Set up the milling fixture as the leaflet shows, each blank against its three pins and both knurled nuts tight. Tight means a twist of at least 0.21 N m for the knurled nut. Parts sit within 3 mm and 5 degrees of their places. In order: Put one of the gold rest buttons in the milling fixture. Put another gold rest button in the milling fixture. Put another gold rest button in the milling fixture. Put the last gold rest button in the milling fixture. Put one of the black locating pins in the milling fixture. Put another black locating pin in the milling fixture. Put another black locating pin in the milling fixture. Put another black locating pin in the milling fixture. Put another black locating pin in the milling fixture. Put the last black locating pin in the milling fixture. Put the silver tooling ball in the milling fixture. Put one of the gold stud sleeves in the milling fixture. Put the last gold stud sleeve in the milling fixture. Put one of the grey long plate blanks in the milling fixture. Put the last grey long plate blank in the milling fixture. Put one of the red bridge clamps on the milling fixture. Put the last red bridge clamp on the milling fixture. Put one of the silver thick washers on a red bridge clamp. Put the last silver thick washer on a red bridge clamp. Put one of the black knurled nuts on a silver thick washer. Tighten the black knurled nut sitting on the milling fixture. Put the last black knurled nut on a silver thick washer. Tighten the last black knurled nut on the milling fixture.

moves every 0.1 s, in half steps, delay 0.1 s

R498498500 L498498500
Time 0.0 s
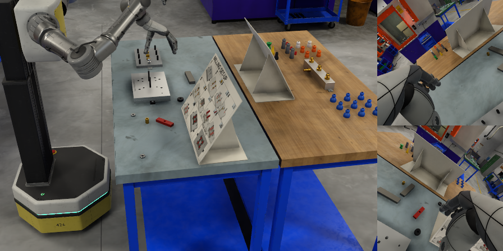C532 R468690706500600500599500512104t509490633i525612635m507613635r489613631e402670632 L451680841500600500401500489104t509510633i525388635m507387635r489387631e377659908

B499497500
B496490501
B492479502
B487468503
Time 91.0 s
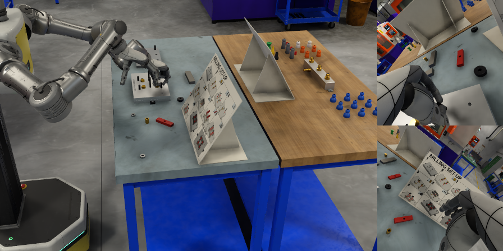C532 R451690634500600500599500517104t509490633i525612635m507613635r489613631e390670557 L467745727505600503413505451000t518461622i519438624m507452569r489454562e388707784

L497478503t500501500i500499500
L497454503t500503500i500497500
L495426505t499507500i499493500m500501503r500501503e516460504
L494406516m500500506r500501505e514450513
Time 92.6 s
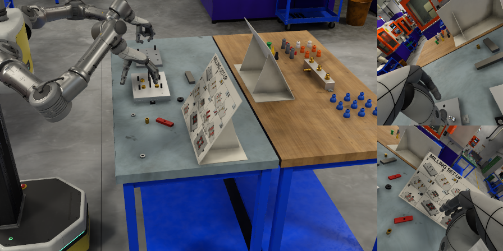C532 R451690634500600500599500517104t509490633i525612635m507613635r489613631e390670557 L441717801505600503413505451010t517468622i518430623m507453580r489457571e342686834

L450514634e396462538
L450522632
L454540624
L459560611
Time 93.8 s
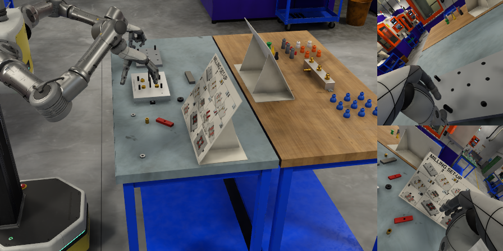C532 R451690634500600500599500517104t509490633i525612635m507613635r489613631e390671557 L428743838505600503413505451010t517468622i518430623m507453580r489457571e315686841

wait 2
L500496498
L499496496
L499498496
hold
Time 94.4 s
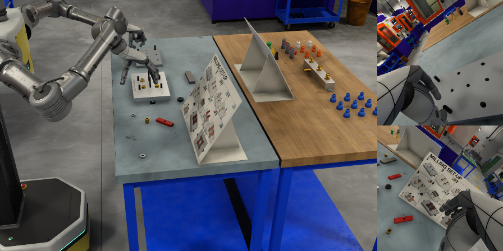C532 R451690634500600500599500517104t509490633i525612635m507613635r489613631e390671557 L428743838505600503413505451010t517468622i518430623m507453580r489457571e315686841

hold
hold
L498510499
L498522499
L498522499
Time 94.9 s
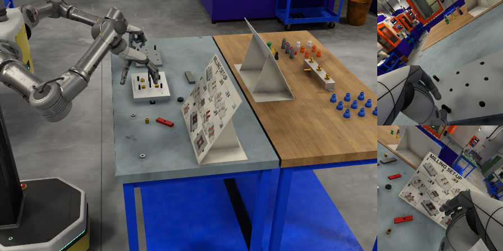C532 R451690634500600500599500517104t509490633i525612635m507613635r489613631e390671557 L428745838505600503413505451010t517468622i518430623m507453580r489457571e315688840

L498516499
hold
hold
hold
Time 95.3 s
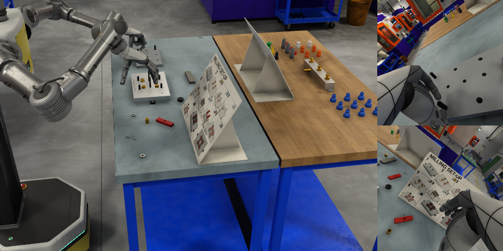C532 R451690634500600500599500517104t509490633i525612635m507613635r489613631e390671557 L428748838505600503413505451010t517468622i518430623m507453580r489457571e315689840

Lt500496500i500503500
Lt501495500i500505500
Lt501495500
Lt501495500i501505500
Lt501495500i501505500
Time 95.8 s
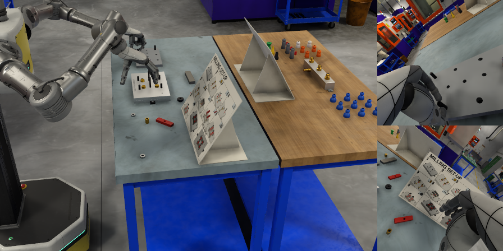C532 R451690634500600500599500517104t509490633i525612635m507613635r489613631e390671557 L428748838505600503413505451003t517463622i518434624m507453580r489457571e315689840

Lt501495500i501505500
Lt500498500i500502500
Lt500497498i500503498r500500499
Lt500495498i500505497m500500497r500500497
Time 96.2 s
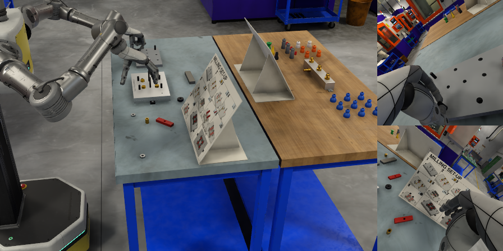C532 R451690634500600500599500517104t509490633i525612635m507613635r489613631e390671557 L428747838505600503413505451000t518460623i519437624m507453580r489457571e315689840

hold
L498492499t500495498i501505498m500500496r500500497
L498482499t500495498m500500497r500500497
L500470492t500495498m500500497r500500497e507480502
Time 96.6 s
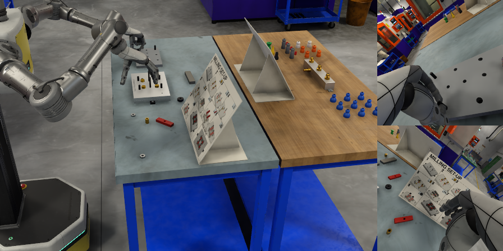C532 R451690634500600500599500517104t509490633i525612635m507613635r489613631e390671557 L428747838505600503413505451000t518460622i519438623m507453576r489457568e315688840

L502460483t500495499m500500497r500499497e509480502
L504456458500504500500e515486501
L510456421500510500500m500500497r500499498
L516464389500516500500
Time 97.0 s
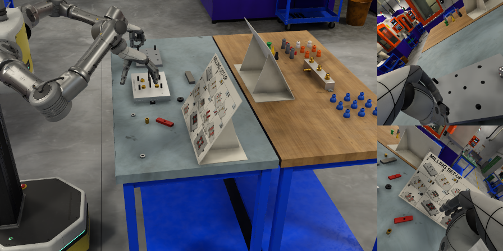C532 R451690634500600500599500517104t509490633i525612635m507613635r489613631e390671557 L429739832505600503412506453000t518460622i519438624m507453573r489456564e317685841

L519472368500522500500t500495498m500499498r500499498
L521480359500528500500
L520484355498534500500
L520488355499534502500e578530473
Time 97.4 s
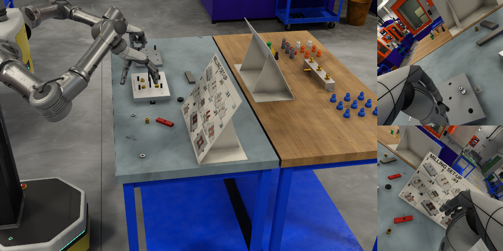C532 R451690634500600500599500517104t509490633i525612635m507613635r489613631e390670557 L433734804506600502405506469000t518459622i519438624m507452570r489455562e329691838

L522492355498534500500e583530467
L522496355498532500500
L521500357498530500500
L517502368500524500500
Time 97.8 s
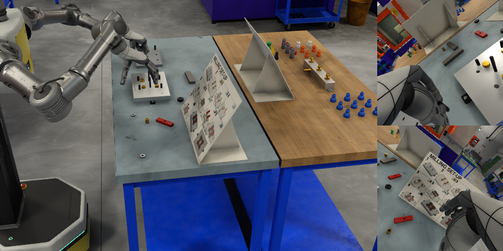C532 R451690634500600500599500517104t509490633i525612635m507613635r489613631e390671557 L438733774505600501400505492000t518459622i519438624m507452570r489455562e346698830

L515508391500514498500
L510514421498506499500
L504522456
L500520482
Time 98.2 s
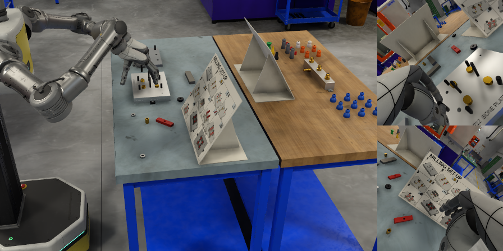C532 R451690634500600500599500517104t509490633i525612635m507613635r489613631e390670557 L441735753505600500400505501000t518459622i519438624m507452570r489455562e357705821

hold
L498502500
hold
hold
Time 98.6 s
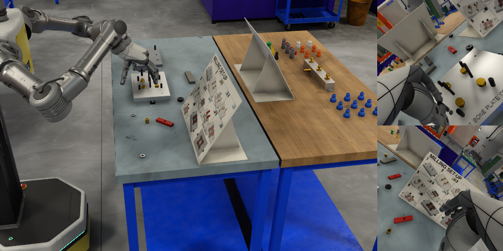C532 R451690634500600500599500517104t509490633i525612635m507613635r489613631e390670557 L441738752506600500400506501000t518459622i519438624m507452570r489455562e357706820

hold
hold
L497498503
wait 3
L497506503501502498500
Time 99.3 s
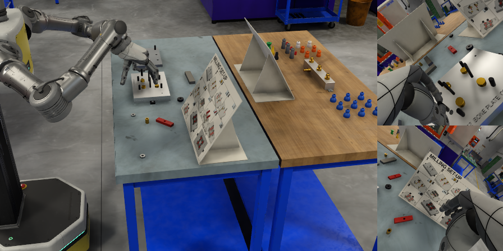C532 R451690634500600500599500517104t509490633i525612635m507613635r489613631e390671557 L441738752506600500400506501000t518459622i519438624m507452570r489455562e357706820

L497514503503502495500
L497516503
L498510500
L498508500
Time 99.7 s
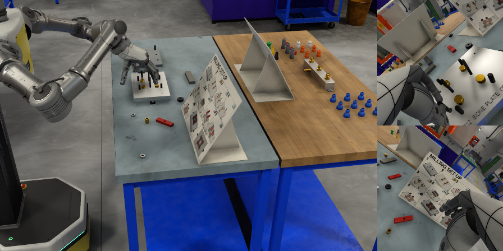C532 R451690634500600500599500517104t509490633i525612635m507613635r489613631e390671557 L441741752508600501400508502000t518459622i519438624m507452570r489455562e355708820

L498506500e500500500
L498506500e500498500
L498506500t500495499m500500499r500499500
Lt500496499
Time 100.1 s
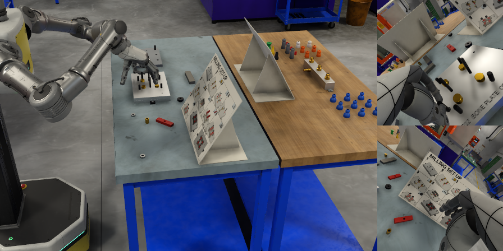C532 R451690634500600500599500517104t509490633i525612635m507613635r489613631e390670557 L441742752508600501400508502000t518459622i519438623m507452570r489455562e355708820

Lt500496499
Lt500496499
Lt500496499
Lt500496499
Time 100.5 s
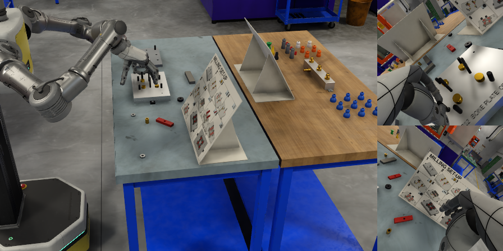C532 R451690634500600500599500517104t509490633i525612635m507613635r489613631e390670557 L441742752508600501400508502000t518459622i519438623m507452569r489454562e355708820

L496500501t500496499
L499496502t500496499
L499494502t500495499
L498494500t500495498
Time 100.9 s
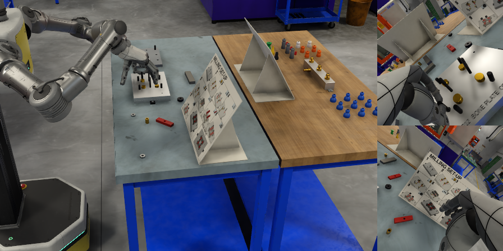C532 R451690634500600500599500517104t509490633i525612635m507613635r489613631e390670557 L441742753507600501400507502000t518459622i519438623m507452569r489454562e355708820

Lt500495498
Lt500495498
L498496500t500495499
Lt500495499
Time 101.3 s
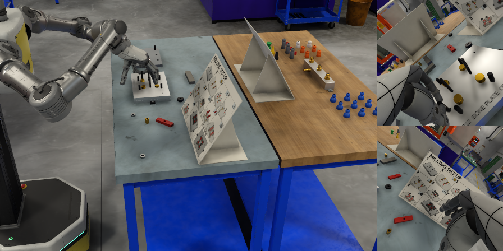C532 R451690634500600500599500517104t509490633i525612635m507613635r489613631e390670557 L441741752508600501400508502000t518459622i519438624m507452569r489454562e355708820

Lt500495498
Lt500495498
L498498500500500498500t500495498
L498498499501500494500t499495498
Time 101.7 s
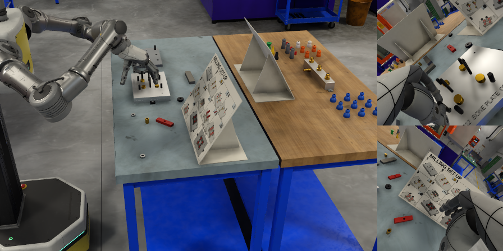C532 R451690634500600500599500517104t509490633i525612635m507613635r489613631e390670557 L441741752508600501400508502000t518459622i519438624m507452569r489454562e355708820

L498500499502500491500t499495498
L496506499t499495499
L498508500t499495499
L498506500t499495498
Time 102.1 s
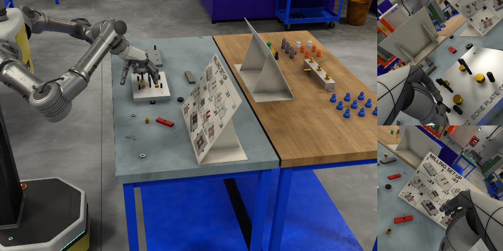C532 R451690634500600500599500517104t509490633i525612635m507613635r489613631e390670557 L441742752512599502401512502000t518459622i519438623m507452569r489454562e354710820

L498506500t499495498
Lt499495498
Lt499496499
Lt499496499
Lt499495499
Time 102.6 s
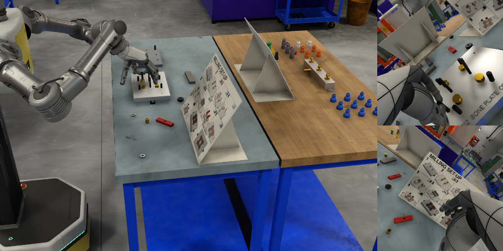C532 R451690634500600500599500517104t509490633i525612635m507613635r489613631e390670557 L441742752512599502401512502000t518459622i519438623m507452569r489454562e354710820

L498500500t499495499
L498496500t499495499
L498494500t499495499
L498494500t499495498
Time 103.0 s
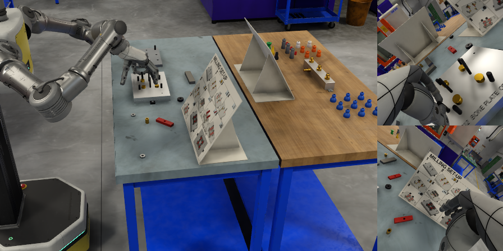C532 R451690634500600500599500517104t509490633i525612635m507613635r489613631e390670557 L441742752512599502401512502000t518460622i519438623m507452569r489454562e354710820

L498494500t499495498
Lt499495498
Lt499495498
Lt499495499
Lt499495499
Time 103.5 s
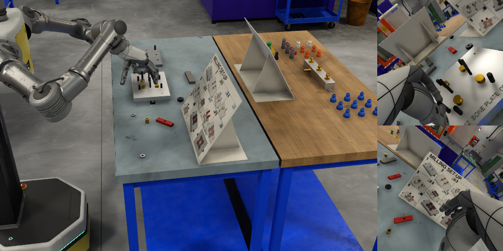C532 R451690634500600500599500517104t509490633i525612635m507613635r489613631e390670557 L441741752512599502401512502000t518459622i519438624m507452569r489454562e354709820

Lt499495498
Lt499495498
Lt499495498
L496502501t499495498
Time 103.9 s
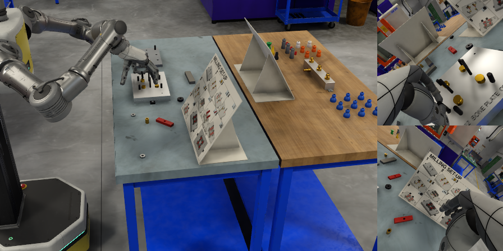C532 R451690634500600500599500517104t509490633i525612635m507613635r489613631e390670557 L441741752512599502401512502000t518459622i519438624m507452569r489454562e354709820

L496504501t499495498
L498506500t499495498
L498504500t499495499
L498504500t499496499
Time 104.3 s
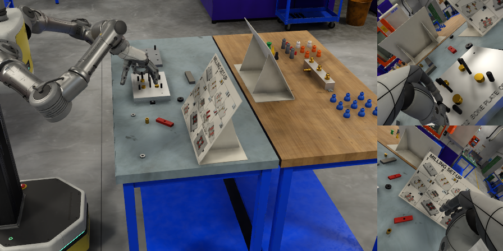C532 R451690634500600500599500517104t509490633i525612635m507613635r489613631e390670557 L441742752512599502401512502000t518459622i519438623m507452569r489454562e354710820

Lt499496499
Lt499495498
Lt499495498
L498500500t499495498
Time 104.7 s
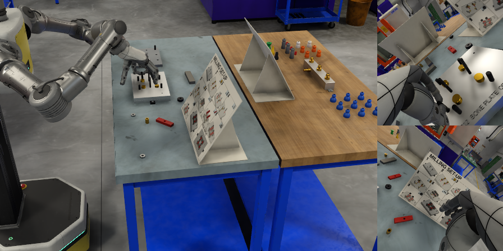C532 R451690634500600500599500517104t509490633i525612635m507613635r489613631e390670557 L441742752512599502401512502000t518459622i519438623m507452569r489454562e354710820

L498496500t499496499
L498492500t499495499
L496492501t499495499
L496492501t499495498
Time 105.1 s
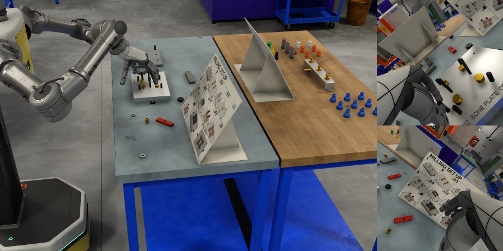C532 R451690634500600500599500517104t509490633i525612635m507613635r489613631e390670557 L441742752512599502401512502000t518460622i519438623m507452569r489454562e354710820

Lt499495498
Lt499495498
Lt499495499
Lt499495499
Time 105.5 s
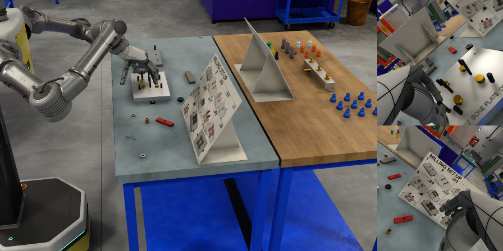C532 R451690634500600500599500517104t509490633i525612635m507613635r489613631e390670557 L441741752512599502401512502000t518459622i519438623m507452569r489454562e354709820

L500500500t499495498
L500502500t499495498
L500504502t499495498
L500506502t499495498
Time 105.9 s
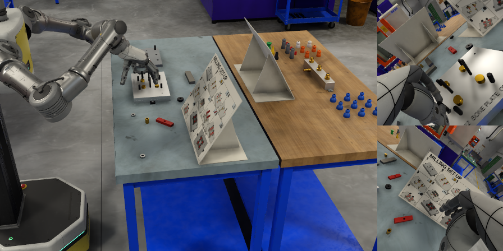C532 R451690634500600500599500517104t509490633i525612635m507613635r489613631e390670557 L442741752512599502401512502000t518459622i519438624m507452569r489454562e354710820

L498506500t499495498
L498506500t499496499
L498506500t499496499
L498506500t499496499
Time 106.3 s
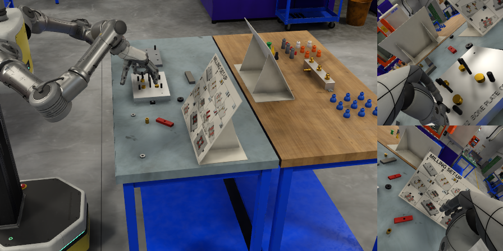C532 R451690634500600500599500517104t509490633i525612635m507613635r489613631e390670557 L442742752512599502401512502000t518459622i519438623m507452569r489454562e354710820

Lt499495499
Lt499495499
Lt499495499
L498500500t499496498
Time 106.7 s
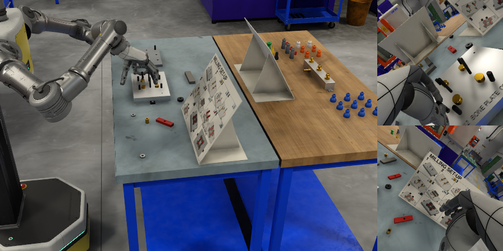C532 R451690634500600500599500517104t509490633i525612635m507613635r489613631e390670557 L442743752512599502401512502000t518459622i519438623m507452569r489454562e354710820

L498498500t499496498
L498494500t499496498
L498492500t498496499
Lt499497499i501503499m500500502r500501501
Lt499497499m500500503r500501502
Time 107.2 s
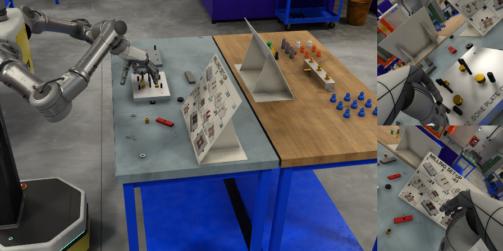C532 R451690634500600500599500517104t509490633i525612635m507613635r489613631e390670557 L442742752512599502401512502000t518460622i519438623m507452570r489454562e354710820

Lt499497499
Lt499497499i500503499m500500502
Lt499497499r500500501
Lt499497499
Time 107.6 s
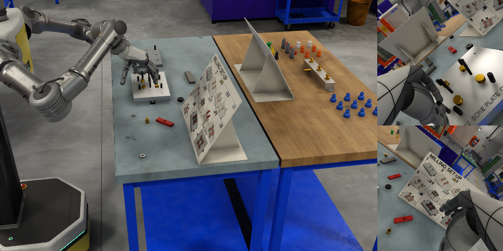C532 R451690634500600500599500517104t509490633i525612635m507613635r489613631e390670557 L442742752512599502401512502000t518460622i519438624m507452573r489455564e354710820

Lt499497500
L498500500t499497500
L498504500t499497499m500500501
L498506500t499497499
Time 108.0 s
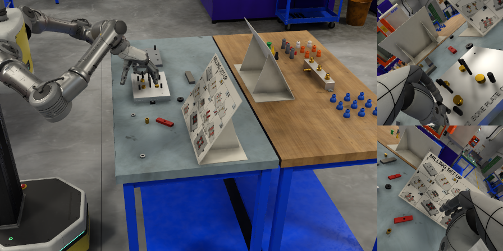C532 R451690634500600500599500517104t509490633i525612635m507613635r489613631e390670557 L442742752512599502401512502000t518460623i519438624m507452573r489455565e354710820

L496506501t499497499
L496506501t499497499
Lt499497499
Lt499497499
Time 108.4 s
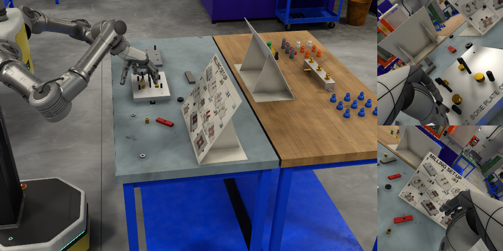C532 R451690634500600500599500517104t509490633i525612635m507613635r489613631e390670557 L442743752512599502401512502000t518460622i519438623m507452574r489455565e354711820

L498502500t499496499m500500499
Lt499496499i501504499
L498500500t499495498i501505498m500500498r500500499
L498496500t499495498m500500498r500500498
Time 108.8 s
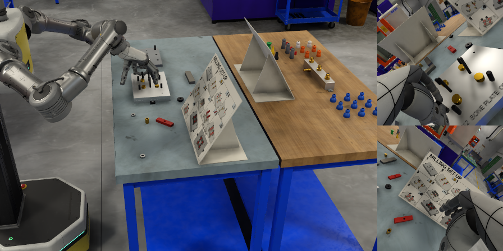C532 R451690634500600500599500517104t509490633i525612635m507613635r489613631e390670557 L442743752512599502401512502000t518459622i520438623m507452572r489455565e354711820

L498494500t499495498m500500498
L498492500t499497499i500503499
L498492500t499497499i500502499m500500501r500500501
Lt499497499
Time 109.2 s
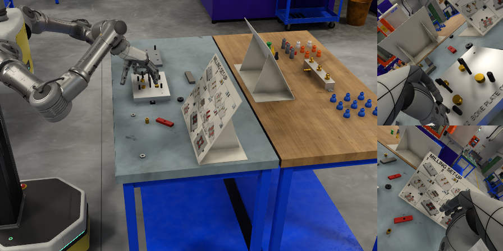C532 R451690634500600500599500517104t509490633i525612635m507613635r489613631e390670557 L442742752512599502401512502000t518460622i519438624m507452571r489455563e354710820

Lt499497499m500500502r500500502
Lt499497499
Lt499497499
L496498501t499497499m500500501
L494500499499500504500t499497499
L494502499t499497499
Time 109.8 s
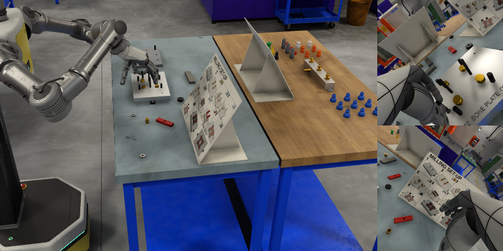C532 R451690634500600500599500517104t509490633i525612635m507613635r489613631e390670557 L441742752510599501401510502000t518460622i519438624m507453573r489455565e354710820

L496502499t499497499
L498506500t499497499
L498506500t499497499
L498504500t499497499
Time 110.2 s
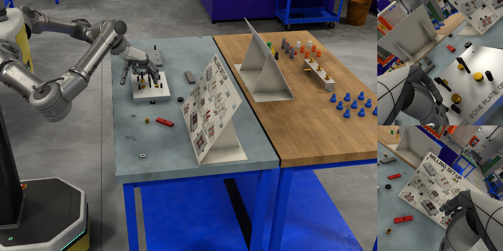C532 R451690634500600500599500517104t509490633i525612635m507613635r489613631e390670557 L441743752510600501400510502000t518460622i519438624m507453573r489455565e354710820

Lt499497499
Lt499497499
Lt499497499
Lt499497499
L498500500t499497499
L498504500t499497499
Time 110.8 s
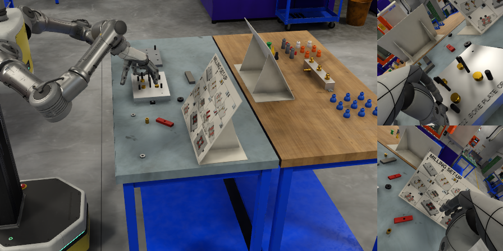C532 R451690634500600500599500517104t509490633i525612635m507613635r489613631e390670557 L441744752510600501400510502000t518460622i519438624m507453573r489455565e354711820

Lt499497499
Lt499497499
Lt499497499
Lt499497499
Lt499497499
L498502500t499499499i500502499
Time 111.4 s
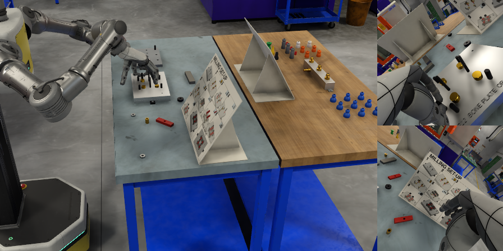C532 R451690634500600500599500517104t509490633i525612635m507613635r489613631e390670557 L441744752510600501400510502000t518460622i519438624m507453573r489455565e354711819

L498508500t500500499i500501500
L498510500t500501500i500499500e502500500
hold
L496490501t500501501i500498500
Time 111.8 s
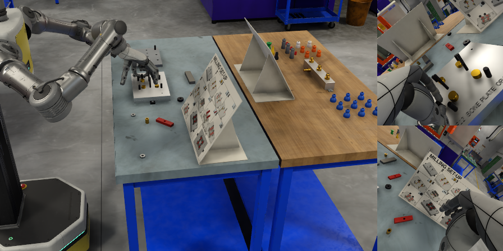C532 R451690634500600500599500517104t509490633i525612635m507613635r489613631e390670557 L441746752510600501400510502000t518461622i519437624m507453573r489455565e354711820

L496470501t500502500
L499452513t499505500i499495500
L503442536t499507500i499494500m500500503r500501503
L505448571498498500500m500500505r500501505
